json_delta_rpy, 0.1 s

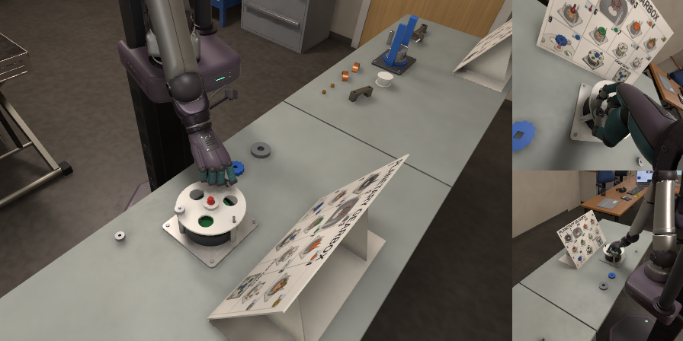R 413 -65 865, 0 0 -100, 100 0 0, 6, tips 12 33 107, 23 62 109, 6 45 70, -10 42 62, -22 41 56. Base. Camera 941 -363 1518, -56 43 -71, 56 83 7

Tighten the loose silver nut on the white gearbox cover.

{"arm": {"grip": 0.00, "index": {"index_x": -1.4, "index_y": 0.5, "index_z": 0.3}}}
